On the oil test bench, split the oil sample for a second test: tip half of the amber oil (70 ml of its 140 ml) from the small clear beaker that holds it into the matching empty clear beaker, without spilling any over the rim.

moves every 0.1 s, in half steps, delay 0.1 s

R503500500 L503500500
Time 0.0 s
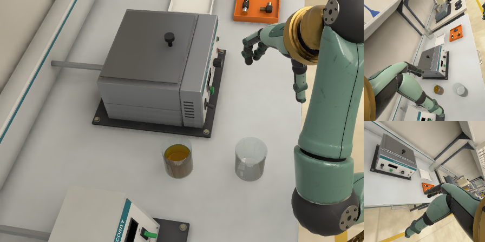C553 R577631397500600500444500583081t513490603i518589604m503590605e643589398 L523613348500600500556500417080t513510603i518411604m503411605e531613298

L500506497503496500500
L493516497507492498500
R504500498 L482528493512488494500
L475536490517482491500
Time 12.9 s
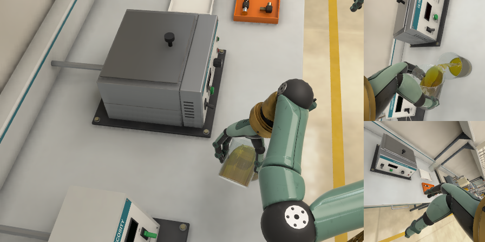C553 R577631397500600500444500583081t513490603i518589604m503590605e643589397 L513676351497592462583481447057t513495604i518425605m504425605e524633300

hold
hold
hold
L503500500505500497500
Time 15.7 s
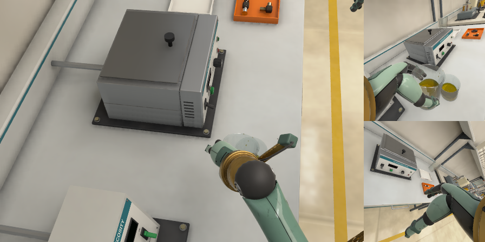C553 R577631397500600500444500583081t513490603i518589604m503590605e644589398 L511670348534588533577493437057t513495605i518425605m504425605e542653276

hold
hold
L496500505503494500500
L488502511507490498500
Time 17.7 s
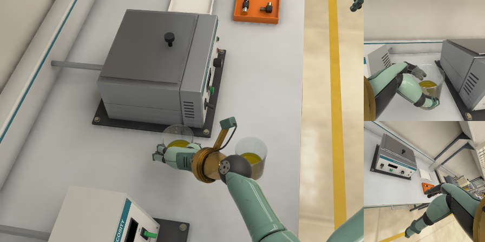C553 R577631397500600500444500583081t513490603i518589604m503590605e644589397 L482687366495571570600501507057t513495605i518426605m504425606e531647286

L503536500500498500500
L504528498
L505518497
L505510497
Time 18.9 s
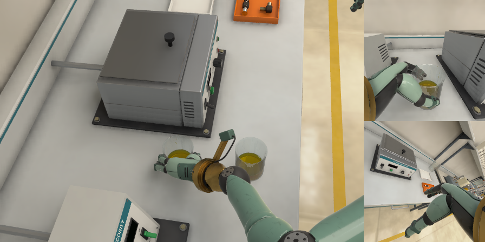C553 R577631397500600500444500583081t513490603i518589604m503590605e643589397 L481695366494571570600501507057t514495605i518426605m504425606e527642291

Lt500467494m500513498
hold
hold
hold
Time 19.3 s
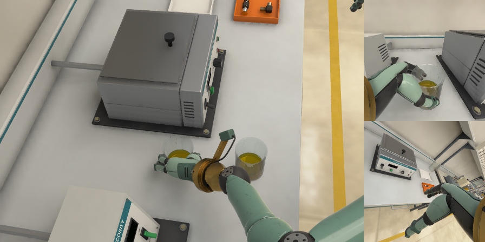C553 R577631397500600500444500583081t513490603i518589604m503590605e643589397 L481695366494571570600501508057t513495605i518426605m503425605e527642291

hold
Lt500475497i499517499m501510499
Lt500492500i500506500m500503500
Lt500501500i500499500m500499500
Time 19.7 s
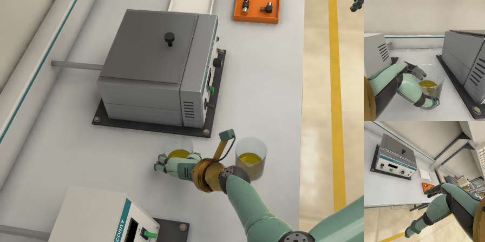C553 R577631397500600500444500583081t513490603i518589604m503590605e643589397 L481695366494571570600501508057t513495604i518425605m504425605e527642291

Lt500502500i500498500m500498500
Lt500503500i500497500m500497500
Lt500503500i500496500m500496500
Lt500511499i499491500m500489500
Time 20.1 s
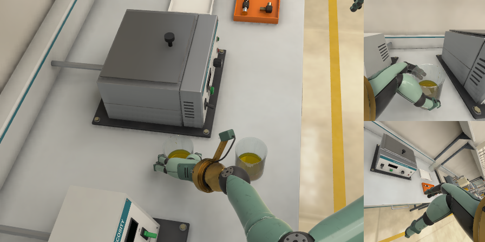C553 R577631397500600500444500583081t513490603i518589604m503590605e644589397 L481696366494571570600501508064t514499604i518422605m504422605e527642291

Lt500512499m500489500
Lt499509499i500493499
hold
Li500498499
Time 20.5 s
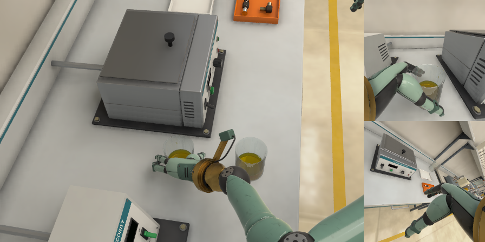C553 R577631397500600500444500583081t513490603i518589604m503590605e644589397 L481696366494571570600501508080t513511603i518412605m504411606e527642291

hold
hold
Lt500499500
Li500496499
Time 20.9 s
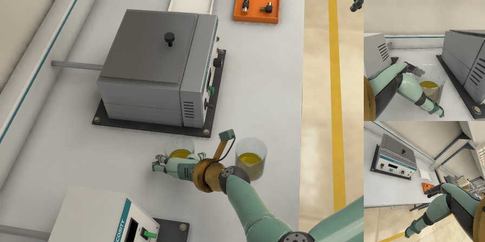C553 R577631397500600500444500583081t513490603i518589604m503590605e644589397 L481695366494571570600501508080t513511603i518414605m504410605e527642291

hold
Li500497499
hold
hold
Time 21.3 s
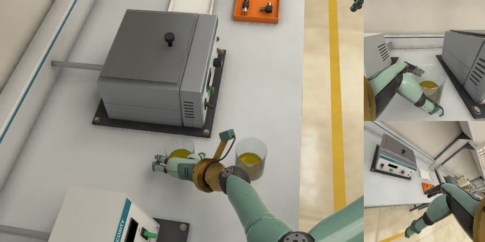C553 R577631397500600500444500583081t513490603i518589604m503590605e644589398 L481695366494571570600501508080t513510603i518411604m504410605e527642291

hold
hold
hold
hold
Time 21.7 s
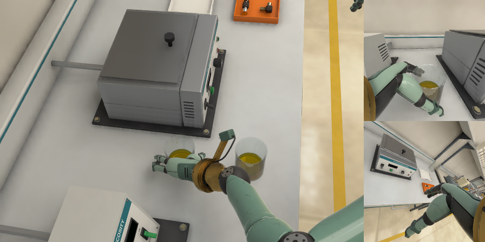C553 R577631397500600500444500583081t513490603i518589604m503590605e644589397 L481695366494571570600501508080t513510603i518411604m504410605e527642291

hold
hold
hold
hold
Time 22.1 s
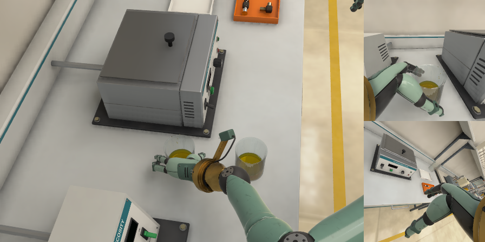C553 R577631397500600500444500583081t513490603i518589604m503590605e644589397 L481695366494571570600501508080t513510603i518411604m504410605e527642291

hold
hold
hold
hold
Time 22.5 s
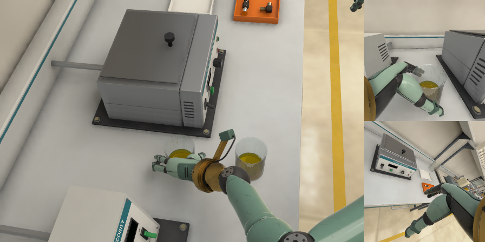C553 R577631397500600500444500583081t513490603i518589604m503590605e644589397 L481695366494571570600501508080t513510603i518411604m504410605e527642291

hold
hold
hold
hold
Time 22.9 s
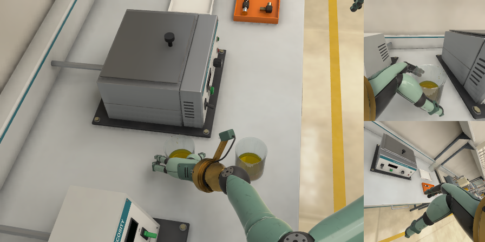C553 R577631397500600500444500583081t513490603i518589604m503590605e644589397 L481695366494571570600501508080t513510603i518411604m504410605e527642291

hold
hold
hold
hold
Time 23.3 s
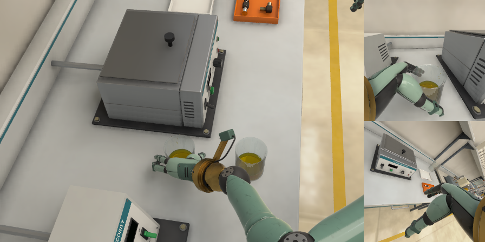C553 R577631397500600500444500583081t513490603i518589604m503590605e644589397 L481695366494571570600501508080t513510603i518411604m504410605e527642291

hold
hold
hold
hold
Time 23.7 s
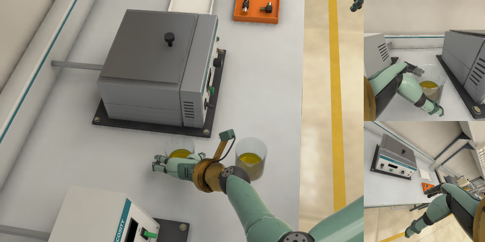C553 R577631397500600500444500583081t513490603i518589604m503590605e644589397 L481695366494571570600501508080t513510603i518411604m504410605e527642291

hold
hold
hold
hold
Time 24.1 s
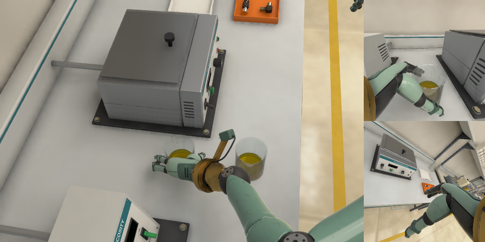C553 R577631397500600500444500583081t513490603i518589604m503590605e644589397 L481695366494571570600501508080t513510603i518411604m504410605e527642291

hold
hold
hold
L501494496
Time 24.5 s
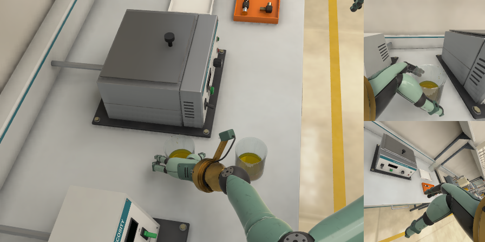C553 R577631397500600500444500583081t513490603i518589604m503590605e644589397 L481695366494571570600501508080t513510603i518411604m504410605e527642291

L502486484
L507472472
L508456458
L508440445
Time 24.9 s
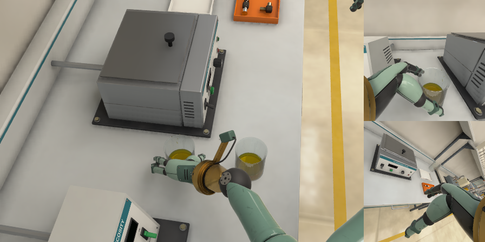C553 R577631397500600500444500583081t513490603i518589604m503590605e644589397 L482691362494571570600501508080t513510603i518411604m504410605e531647286

L508424442
L506414448
L507418462
L508432473
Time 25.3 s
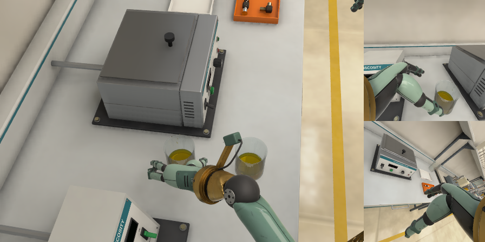C553 R577631396500600500444500583081t513490603i518589604m503590605e644589398 L482674350494571570600501508080t513510603i518411604m504410605e541651277

L505450484
L502466488
L501482493
hold
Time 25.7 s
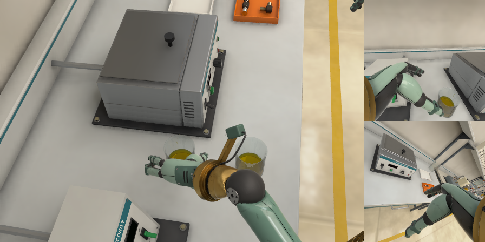C553 R577631397500600500444500583081t513490603i518589604m503590605e643589398 L483665347494571570600501508080t513510603i518411604m504410605e542651275

hold
hold
hold
hold
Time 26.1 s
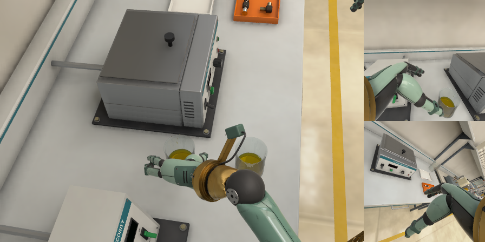C553 R577631397500600500444500583081t513490603i518589604m503590605e644589398 L483665347494571570600501508080t513510603i518411604m504410605e542651275

hold
hold
hold
hold
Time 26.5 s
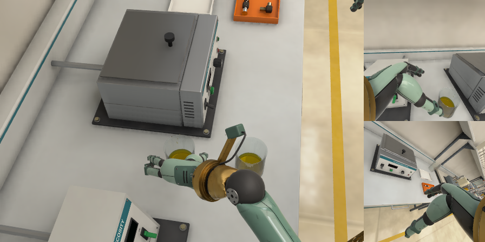C553 R577631397500600500444500583081t513490603i518589604m503590605e644589398 L483665347494571570600501508080t513510603i518411604m504410605e542651275

hold
hold
hold
hold
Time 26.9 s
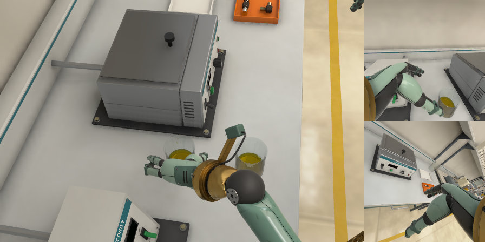C553 R577631397500600500444500583081t513490603i518589604m503590605e644589398 L483665347494571570600501508080t513510603i518411604m504410605e542651275

hold
hold
hold
hold
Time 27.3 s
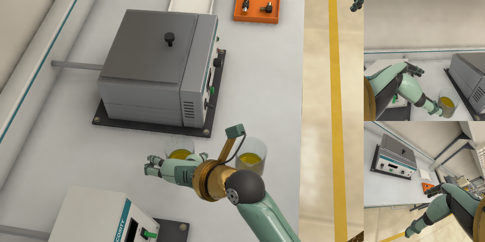C553 R577631397500600500444500583081t513490603i518589604m503590605e644589398 L483665347494571570600501508080t513510603i518411604m504410605e542651275

hold
hold
hold
hold
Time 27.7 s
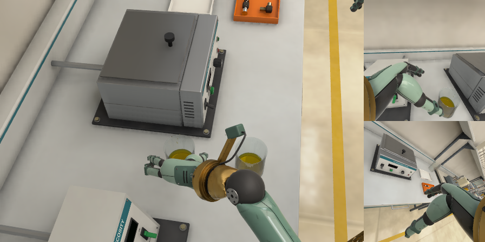C553 R577631397500600500444500583081t513490603i518589604m503590605e644589398 L483665347494571570600501508080t513510603i518411604m504410605e542651275

hold
hold
hold
hold
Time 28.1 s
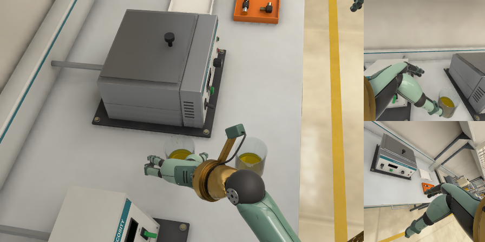C553 R577631397500600500444500583081t513490603i518589604m503590605e644589398 L483665347494571570600501508080t513510603i518411604m504410605e542651275

hold
hold
hold
hold
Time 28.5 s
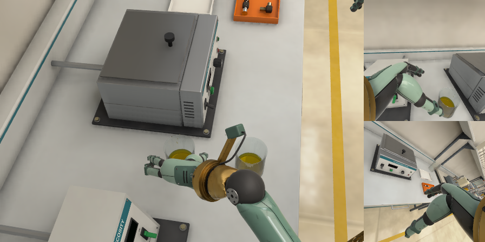C553 R577631397500600500444500583081t513490603i518589604m503590605e644589398 L483665347494571570600501508080t513510603i518411604m504410605e542651275

hold
hold
hold
hold
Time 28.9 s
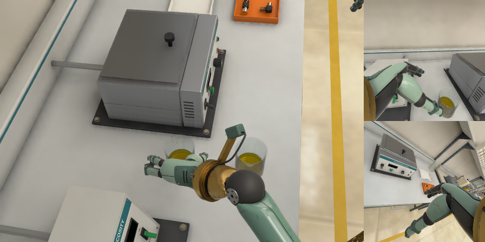C553 R577631397500600500444500583081t513490603i518589604m503590605e644589398 L483665347494571570600501508080t513510603i518411604m504410605e542651275

hold
hold
hold
hold
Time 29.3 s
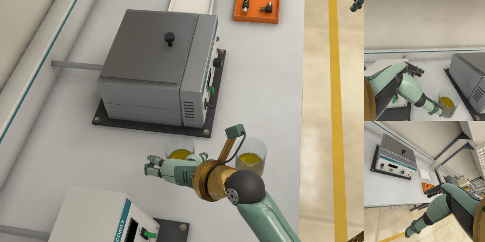C553 R577631397500600500444500583081t513490603i518589604m503590605e644589398 L483665347494571570600501508080t513510603i518411604m504410605e542651275

hold
hold
hold
hold
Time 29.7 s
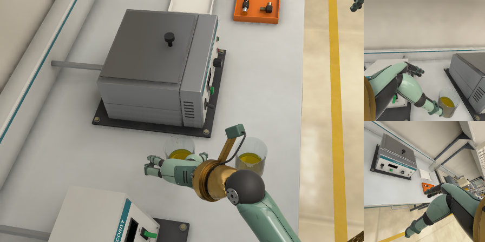C553 R577631397500600500444500583081t513490603i518589604m503590605e644589398 L483665347494571570600501508080t513510603i518411604m504410605e542651275

hold
hold
hold
hold
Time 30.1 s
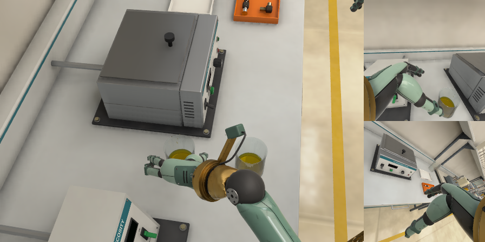C553 R577631397500600500444500583081t513490603i518589604m503590605e644589398 L483665347494571570600501508080t513510603i518411604m504410605e542651275

hold
hold
hold
hold
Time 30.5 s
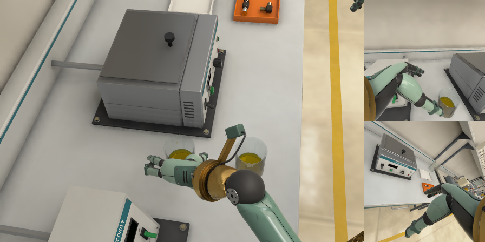C553 R577631397500600500444500583081t513490603i518589604m503590605e644589398 L483665347494571570600501508080t513510603i518411604m504410605e542651275

hold
hold
hold
hold
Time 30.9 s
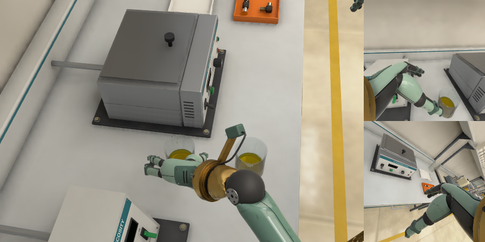C553 R577631397500600500444500583081t513490603i518589604m503590605e644589398 L483665347494571570600501508080t513510603i518411604m504410605e542651275

hold
hold
hold
hold
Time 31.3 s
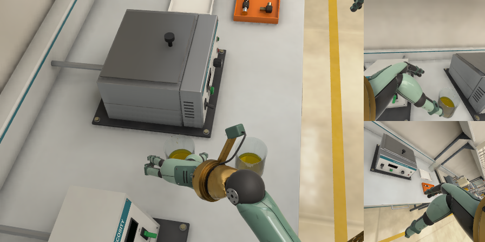C553 R577631397500600500444500583081t513490603i518589604m503590605e644589398 L483665347494571570600501508080t513510603i518411604m504410605e542651275

hold
hold
hold
hold
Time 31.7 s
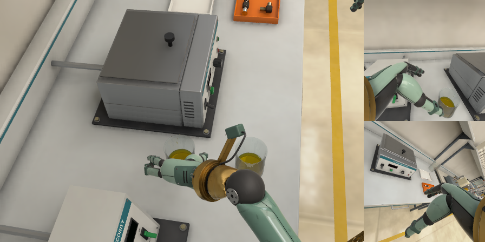C553 R577631397500600500444500583081t513490603i518589604m503590605e644589398 L483665347494571570600501508080t513510603i518411604m504410605e542651275

hold
hold
hold
hold
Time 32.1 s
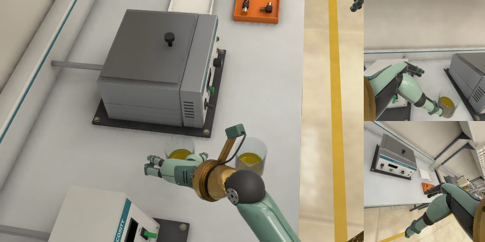C553 R577631397500600500444500583081t513490603i518589604m503590605e644589398 L483665347494571570600501508080t513510603i518411604m504410605e542651275

hold
hold
hold
hold
